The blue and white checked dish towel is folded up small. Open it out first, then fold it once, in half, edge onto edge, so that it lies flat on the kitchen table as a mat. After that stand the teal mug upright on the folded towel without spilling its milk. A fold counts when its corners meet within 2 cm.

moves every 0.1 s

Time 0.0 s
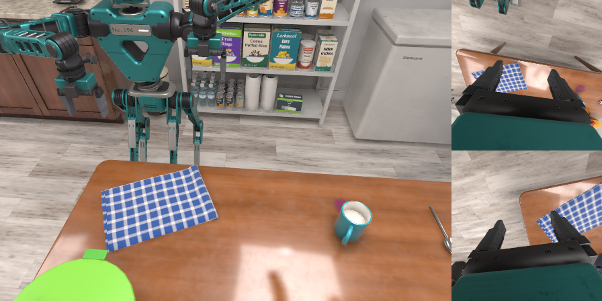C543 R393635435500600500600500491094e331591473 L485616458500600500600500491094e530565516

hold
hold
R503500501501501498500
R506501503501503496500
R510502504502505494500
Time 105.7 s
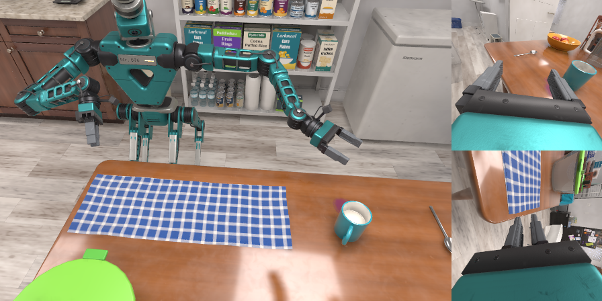C543 R388665432519554418510416447020e310660489 L603662418575515436435502424094e543635523

L486520489502502503500e498533497
L479515481501504503500
L475512476500506502500
L472508473500507501500
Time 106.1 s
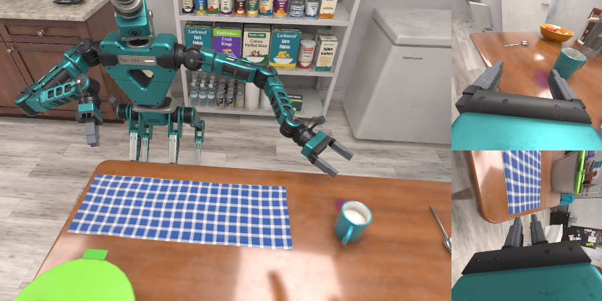C543 R388665432519554418510416447020e310661488 L594668409570519431430501429094e541650520

L470504472500507501500
L469500471499507501500
L470497473499507500500
L472494475499506499500
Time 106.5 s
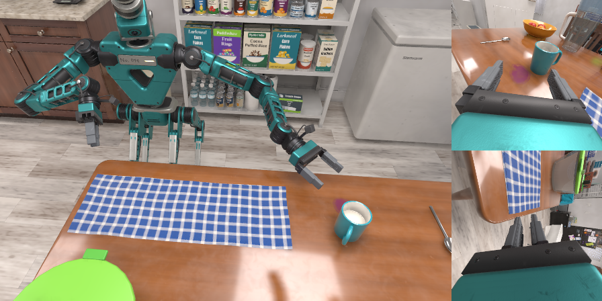C543 R388665432519554418510416447020e310661488 L580668397562519424423500436094e537658513

L475493479499505499500
L480494483499505499500
L486494488e494507492
L491496493500502500500
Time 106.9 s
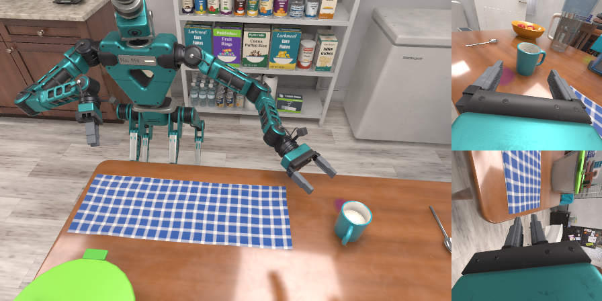C543 R388665432519554418510416447020e310661488 L572665390558517421419500441094e534661507

hold
hold
hold
L505502493
L511505486
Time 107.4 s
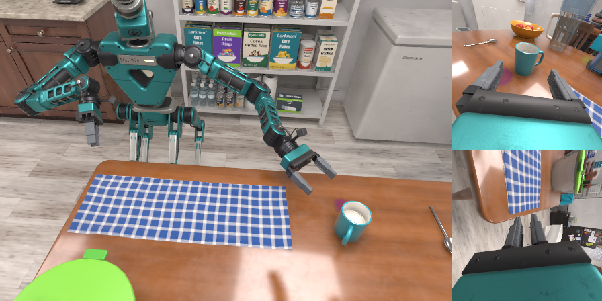C543 R388665432519554418509416447020e310661488 L573665389558517420419500441094e533661506

L514508481
L516507479499500500500
L514506479
L512505482
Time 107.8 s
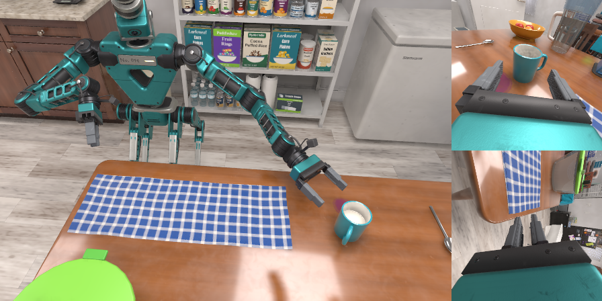C543 R388665432519554418510416447020e310661488 L579668380558517420419500441094e527662494

L510503485
L509502488
L508502489
L508502490
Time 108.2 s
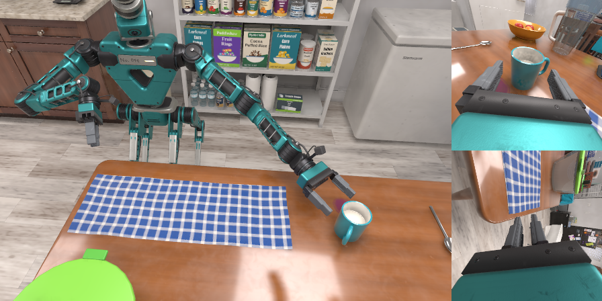C543 R388665432519554418510416447020e310661488 L584670374558517420419500442094e520658484

L508502490
L506500492
L502498496
hold
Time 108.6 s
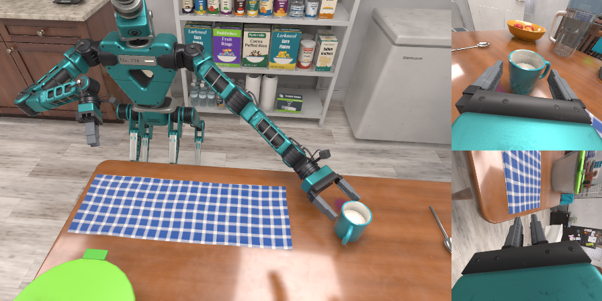C543 R388665432519554418509416447020e310661488 L586669370557516420419500442094e512649474

hold
hold
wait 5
L500500500500500500479
hold
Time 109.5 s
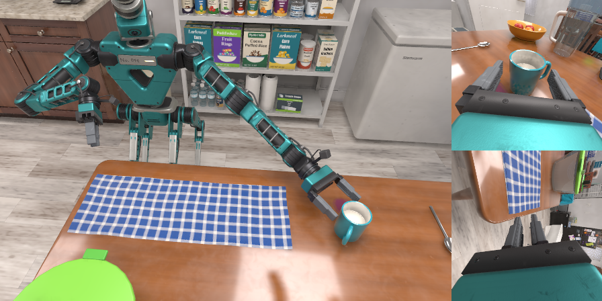C543 R388665432519554418510416447020e310661488 L586670371558517420419500441094e512649474

hold
hold
hold
hold
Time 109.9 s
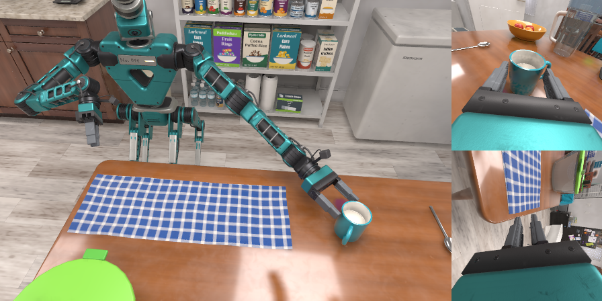C543 R388665432519554418510416447020e310661488 L586670371558517420419500441073e512649474

L500500500500500500488
hold
hold
hold
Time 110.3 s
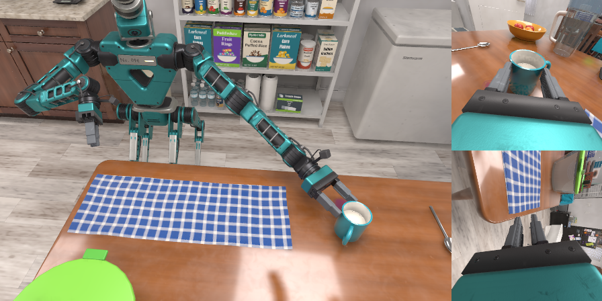C543 R388665432519554418509416447020e310661488 L586669371558517420419500441061e512649474

hold
hold
hold
hold
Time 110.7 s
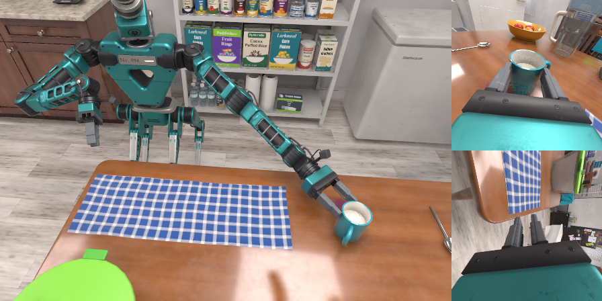C543 R388665432519554418509416447020e310661488 L586669371558517420419500441061e512649474

L500500500500500500497
Le497495497
hold
hold
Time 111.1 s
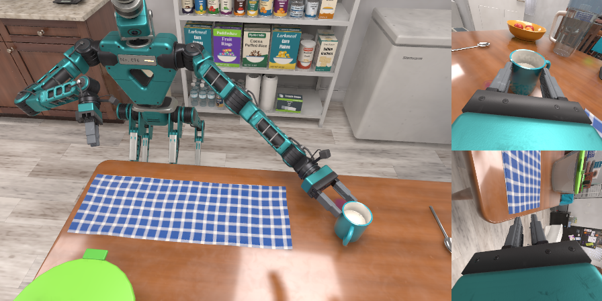C543 R388665432519554418509416447020e310660489 L586669371558517420419500442059e512648473

L501500500500500500497
hold
L500501500e503505503
L499501501
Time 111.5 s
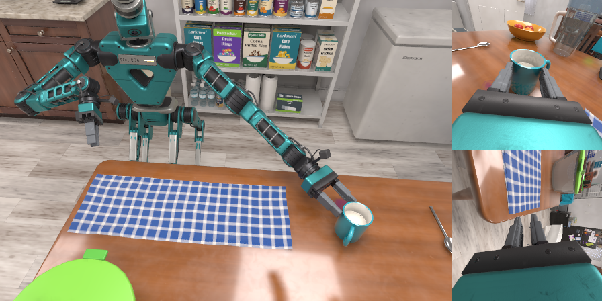C543 R388665432519554418509416447020e310661489 L586669371557516420419500442056e512649474

L497501503
L494500506
L491499508500500500503
L490500509
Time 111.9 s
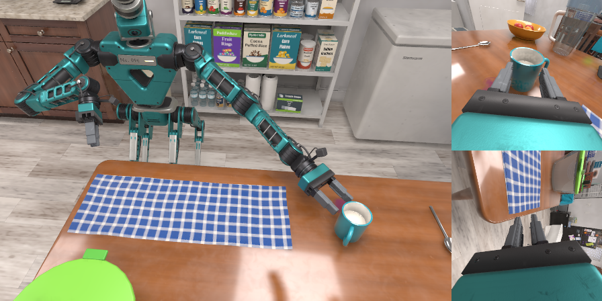C543 R388665432519554418510416447020e310661488 L583670373558517420419500441056e520658483

L490500509
L490500508
L492500506e504509510
L495501504
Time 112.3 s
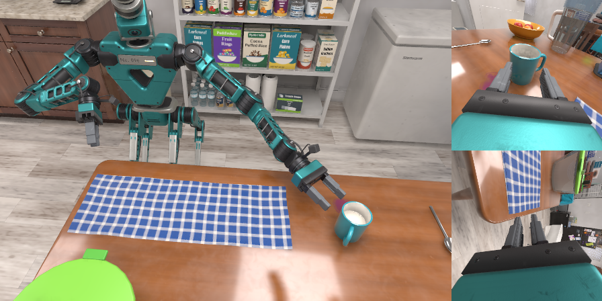C543 R388665432519554418509416447020e310661488 L579670377558517420419500441059e523663490

L497501502
hold
hold
hold
L500500500
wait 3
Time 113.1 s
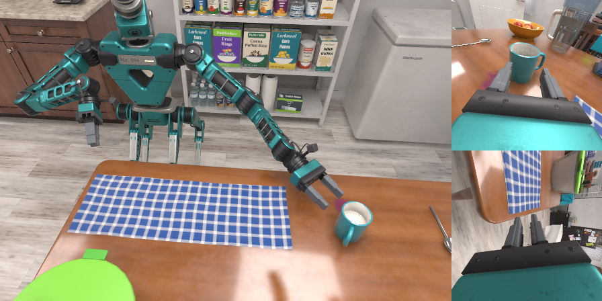C543 R388665432519554418510416447020e310661488 L578670377558517420419500442059e524663491

L500500502496498509506
L500500504492496519514
L499501505490494525500
L500502505489493527512
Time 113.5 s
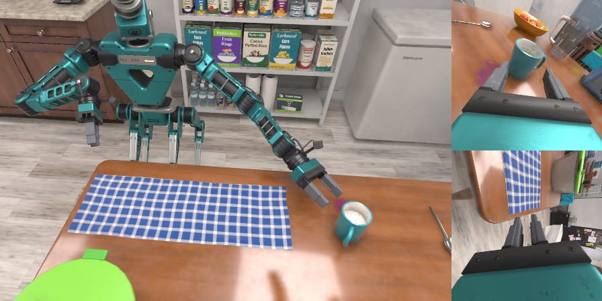C543 R388665432519554418509416447020e310661489 L578670379557524421428469438077e524664492

L500502504488493528500
L500501504488492528505
L500502503489490527500
L500502501490490527500
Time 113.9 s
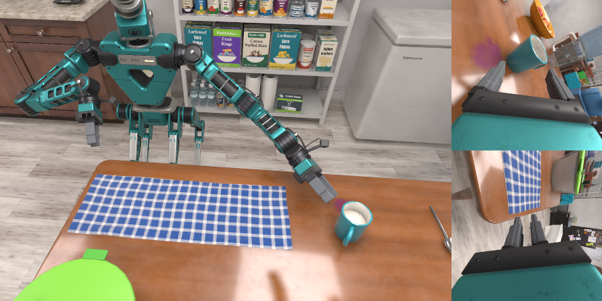C543 R388665432519554418510416447020e310661488 L578671380555534424458433439085e523665491

L501502500490490526500
L501502500490490524500
L500501499493491518500
L500501499495494513500
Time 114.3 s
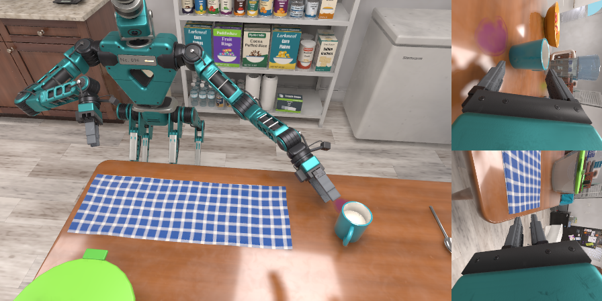C543 R388665432519554418510416447020e310661488 L579671380553542426490417446085e520664487

L501500499495494512500
L502502499495493514500
L502502496493491517500
L503503494492489519500
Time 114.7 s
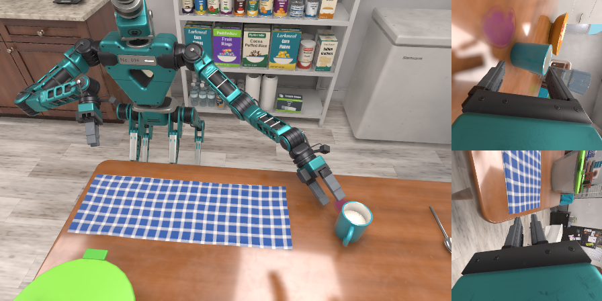C543 R388665432519554418510416447020e310661488 L580672379551547428517413455085e517661483

L505503493495491514500
L506503492498495507500
L506503492499498503500
L505503492
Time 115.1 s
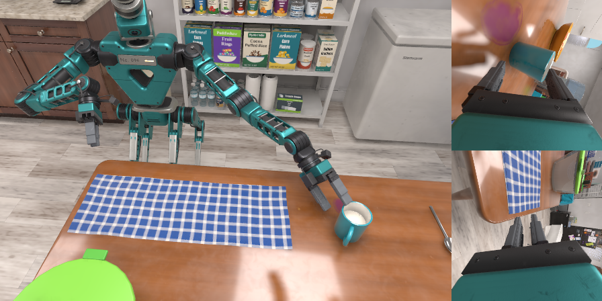C543 R388665432519554418510416447020e310661488 L582674375551550430530414460085e514652476

hold
hold
hold
L501503499499500499500
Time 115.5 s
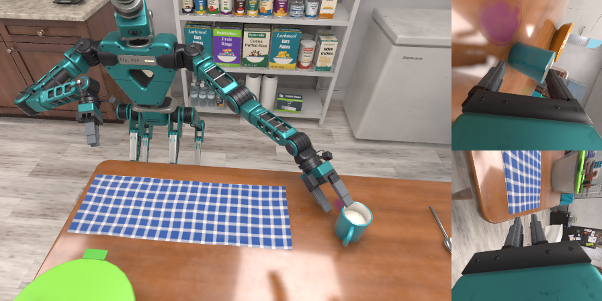C543 R388665432519554418509416447020e310661488 L583674375551550430529413460085e513647474

L501506498
L500506499
L499504501
L499503503502500502500
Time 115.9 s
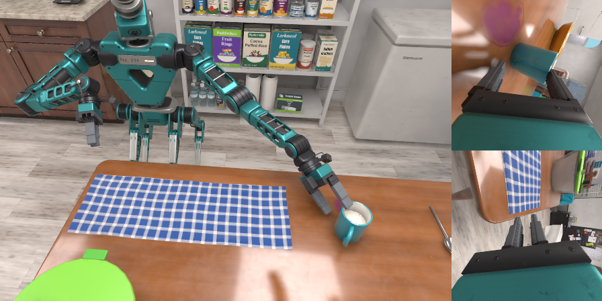C543 R388665432519554418510416447020e310661488 L583676374551549429529413460085e513647474

L497502504504500503500
L496502505505500503500
L497502505504500503500
L497502505504500503500
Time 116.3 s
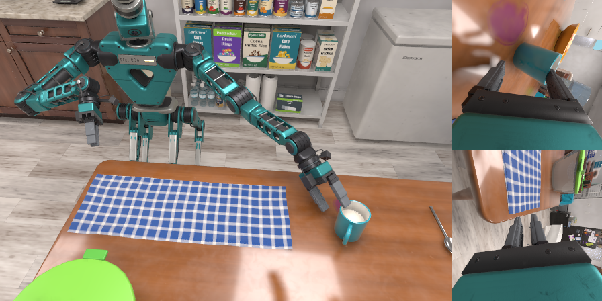C543 R388665432519554418509416447020e310661489 L581676376549555432533417456085e513648474

L497501504505500503500
L496501504505500503500
L496501504504500503500
L498501503
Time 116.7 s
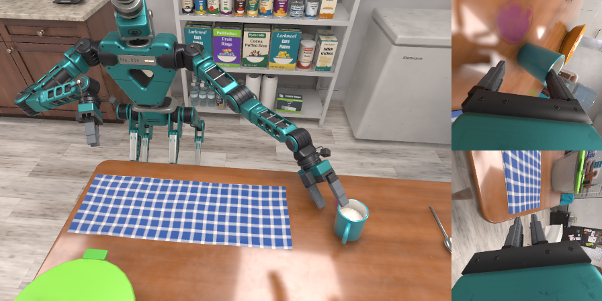C543 R388665432519554418509416447020e310661489 L579676378546561436536421451085e513647474

hold
hold
L502501501
L504502502
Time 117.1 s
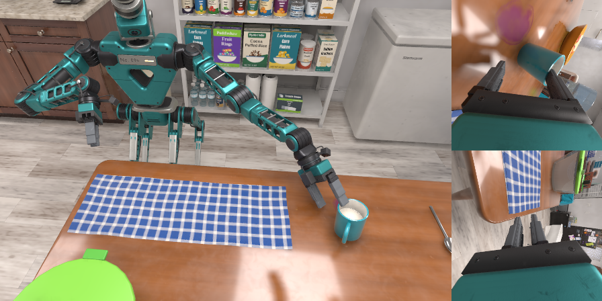C543 R388665432519554418509416447020e310661489 L580676378546561436536421451085e513647474

L505502503
L505502503
L505502502500500500500
L506502502499500499500
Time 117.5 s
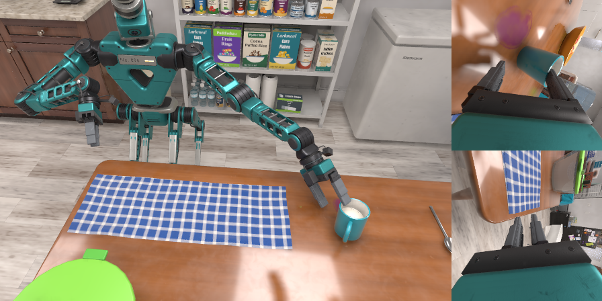C543 R388665432519554418509416447020e310661489 L582676379546560435536420451085e514645475

L506502501499500499500
L505502501499500499500
L504502500498500498500
L505502499497500498500
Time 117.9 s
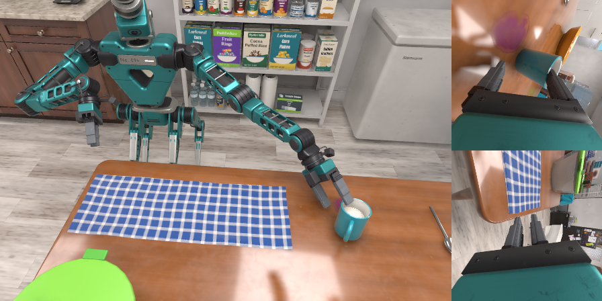C543 R388665432519554418509416447020e310661489 L584676379548557433533418454085e515646475

L504502498496500498500
L504502498496499498500
L503502497497499498500
L501502496498500498500
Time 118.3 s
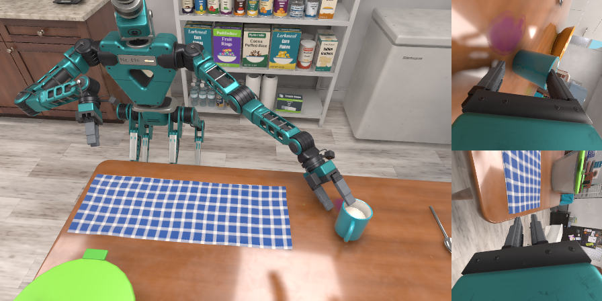C543 R388665432519554418509416447020e310661489 L585676378550551430530414458085e515648476

L501501496498500498500
L501502496497500499500
L499502496498500499500
L497502496499500499500
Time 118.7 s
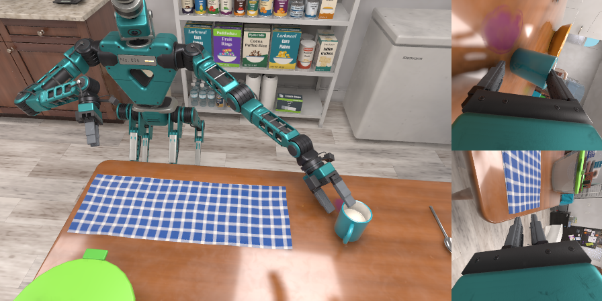C543 R388665432519554418509416447020e310661489 L585676376551547428527412462085e514646474

L497502496498500499500
L497502496
L496502496
L496502497500500500500e498502499
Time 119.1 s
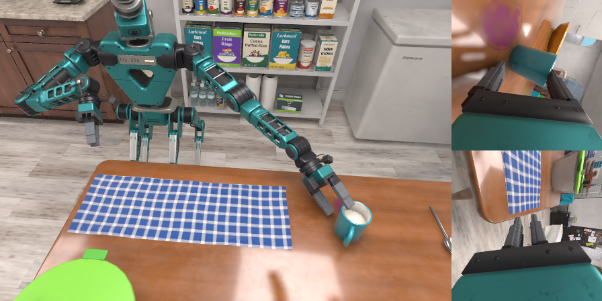C543 R388665432519554418509416447020e310661488 L584676374552545427526411463085e513645473

L497501498
hold
hold
L501499498496500498500
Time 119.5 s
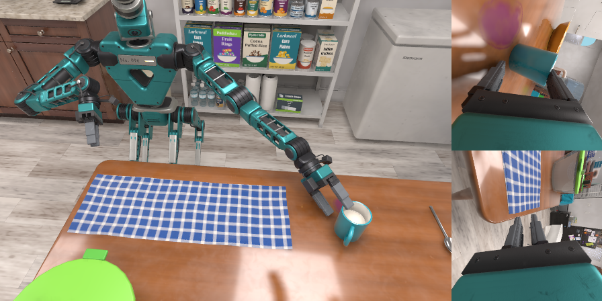C543 R388665432519554418509416447020e310661488 L584676374552544427526410464085e513647474

L501498497492500495491
L502497497492500494500
L502497497493500495500
L501499498495500497500
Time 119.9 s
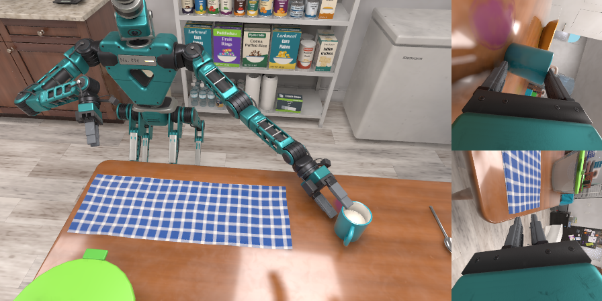C543 R388665432519554418509416447020e310661488 L584676373555532423519405475076e513654476

hold
hold
hold
L500501500
L499501501
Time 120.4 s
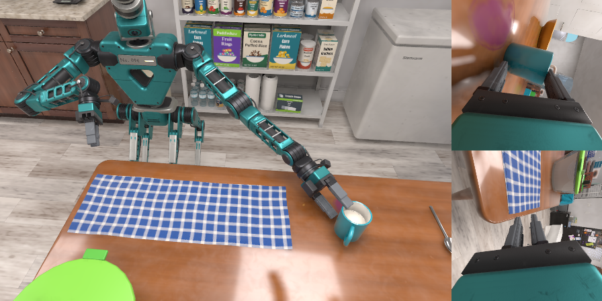C543 R388665432519554418509416447020e310661488 L584676373555530423518405476076e513655476

L499501503500500501500
L500501504499500503500
L501501503498501503500
L501502503499504502500
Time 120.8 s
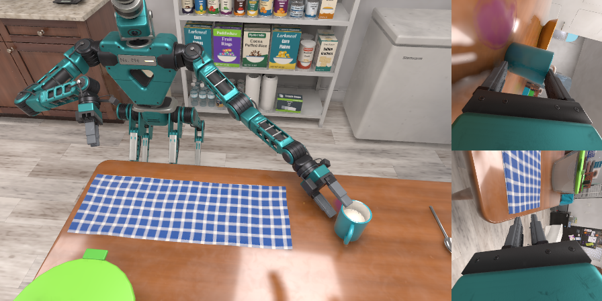C543 R388665432519554418509416447020e310661488 L584676374553531421521405477077e514658478

L501502503499506502500
L501502503500508501500
L501502503500509501500
L502502504500508501500
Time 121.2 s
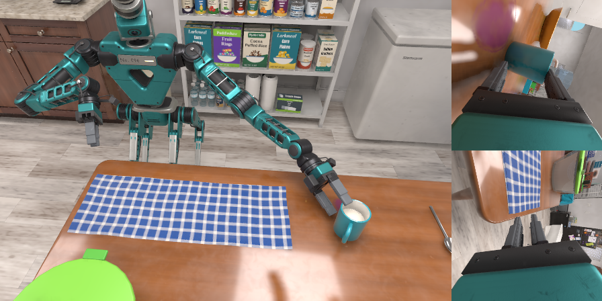C543 R388665432519554418509416447020e310661488 L584675375543531415519405476077e517658481

L502502504500508501500
L503502504501509501500
L502502503500508501500
L500502501500505500500
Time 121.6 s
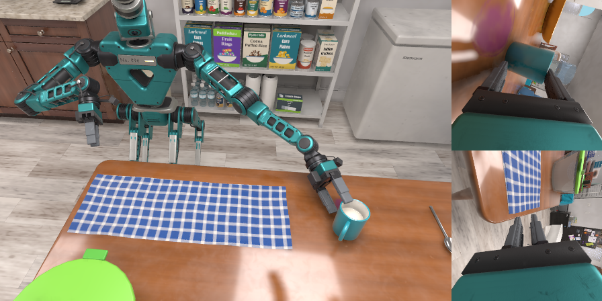C543 R388665432519554418509416447020e310661488 L585675376532530410517405474077e519653481

hold
hold
hold
L500502499501499499500
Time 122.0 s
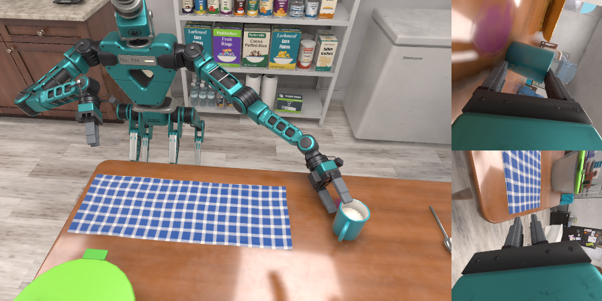C543 R388665432519554418509416447020e310661488 L585675376532530410516405473076e519652480

L500502498501499497500
L499502498501499496500
L499502498502499495500
L499502498502499495500
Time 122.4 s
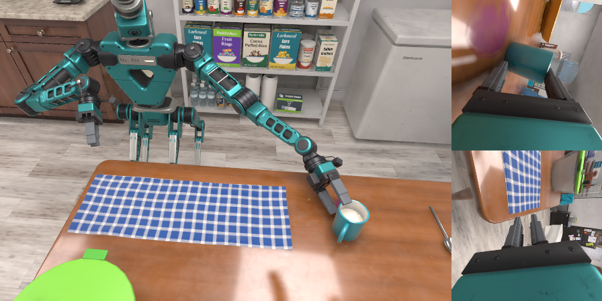C543 R388665432519554418509416447020e310661488 L584675375535530411510405472077e518654480

L499502498502499496500
L500503499502496497500
L497503499502493499500
L495504499501491500500
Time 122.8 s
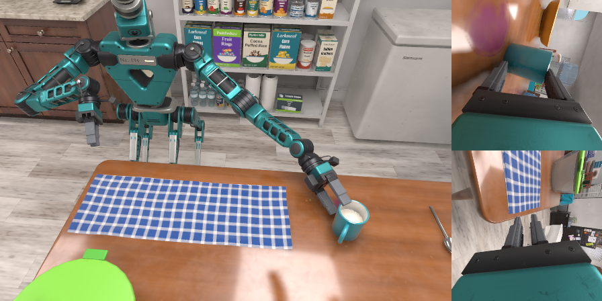C543 R388665432519554418509416447020e310661488 L584675375543530415509405471077e518657481

L495504499501491500500
L494504499501492500500e497509501
L495503499501491499500
L496503499501491499500
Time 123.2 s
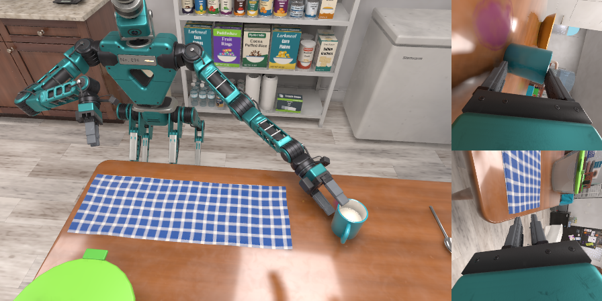C543 R388665432519554418509416447020e310661488 L582675375554529421512404473077e516662482

L496503499501491500500
L496503499501491500500
L495503498501491500500
L496503498501491500500
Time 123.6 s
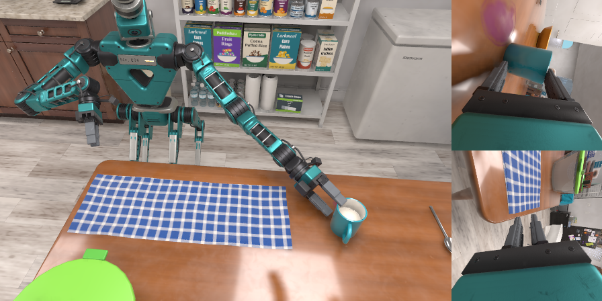C543 R388665432519554418509416447020e310661489 L581675375565529430516404475077e512663479

L496503498501491500500
L496503498502491500500
L496503498502491500500
L496504498501491500500
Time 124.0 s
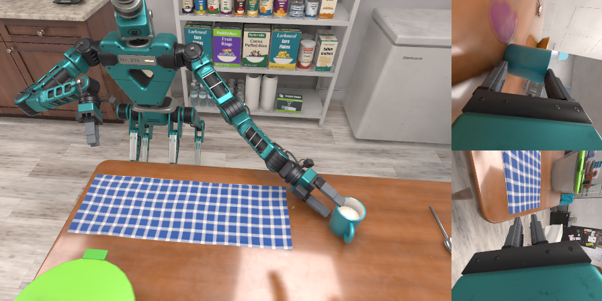C543 R388665432519554418509416447020e310661488 L580675374574529440519405477077e507661474

L496503498501491500500
hold
hold
hold
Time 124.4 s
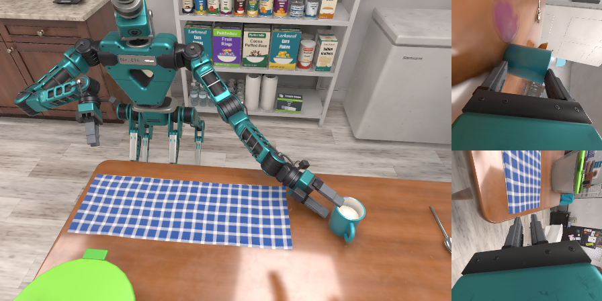C543 R388665432519554418509416447020e310661488 L579675374578529444520405478077e505656471

L499503500499500501500
L499503501498501503500
L500502502497502503500
L501502503497501503500
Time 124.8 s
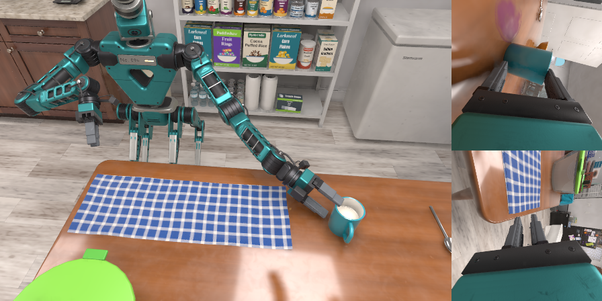C543 R388665432519554418509416447020e310661489 L579676375576529442523404482077e506660473

L501502503497501503500
L502502503497501503500
L502502504498505503500
L502503504500508502500
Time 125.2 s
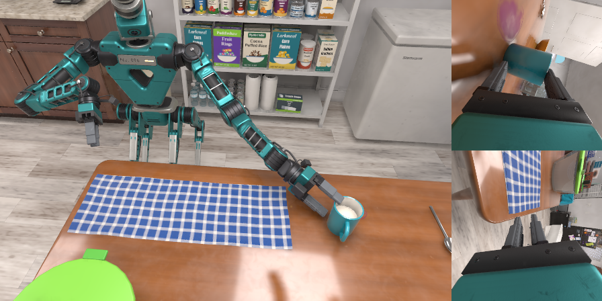C543 R388665432519554418509416447020e310661489 L579675376571530437525405484077e508664476

L502503504500510501500
L502503504500510501500
L502503504500510501500
L502503504500510501500
